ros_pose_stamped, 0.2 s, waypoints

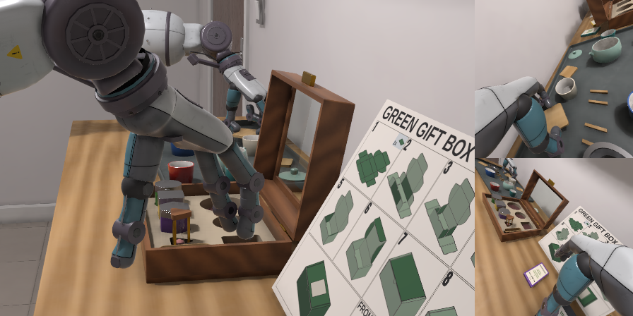R 648 -564 164, 0 0 -100, 85 53 0, 119, tips 21 -14 152, 30 130 154, 6 130 155. L 911 441 36, 0 0 -100, -71 70 0, 30, tips 23 -24 137, 24 -93 138, 8 -55 84. Base. Camera 582 -1235 423, 17 95 -26, 98 -17 1
right_pose: {position: {x: 0.6476, y: -0.5644, z: 0.1644}, orientation: {x: -0.485, y: -0.874, z: 0.002, w: 0.001}}
right_gripper: {position: 0.1190}
right_thumb: {thumb_x: 0.0213, thumb_y: -0.0135, thumb_z: 0.1519}
right_index: {index_x: 0.0299, index_y: 0.1296, index_z: 0.1536}
right_middle: {middle_x: 0.0058, middle_y: 0.1303, middle_z: 0.1545}
left_pose: {position: {x: 0.9110, y: 0.4411, z: 0.0361}, orientation: {x: 0.387, y: -0.922, z: 0.001, w: 0.000}}
left_gripper: {position: 0.0296}
left_thumb: {thumb_x: 0.0235, thumb_y: -0.0236, thumb_z: 0.1370}
left_index: {index_x: 0.0242, index_y: -0.0926, index_z: 0.1383}
left_middle: {middle_x: 0.0085, middle_y: -0.0546, middle_z: 0.0838}
base: {forward: 0.0000, left: 0.0000, turn_left: 0.000}

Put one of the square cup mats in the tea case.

right_pose: {position: {x: 0.6472, y: -0.5646, z: 0.1645}, orientation: {x: -0.485, y: -0.874, z: 0.002, w: 0.001}}
right_thumb: {thumb_x: 0.0213, thumb_y: -0.0134, thumb_z: 0.1520}
right_index: {index_x: 0.0300, index_y: 0.1295, index_z: 0.1536}
right_middle: {middle_x: 0.0057, middle_y: 0.1302, middle_z: 0.1545}
left_pose: {position: {x: 0.9089, y: 0.4374, z: 0.0709}, orientation: {x: 0.387, y: -0.922, z: 0.001, w: 0.000}}
left_gripper: {position: 0.0143}
left_thumb: {thumb_x: 0.0243, thumb_y: -0.0366, thumb_z: 0.1330}
left_index: {index_x: 0.0259, index_y: -0.0811, index_z: 0.1347}
left_middle: {middle_x: 0.0085, middle_y: -0.0547, middle_z: 0.0827}
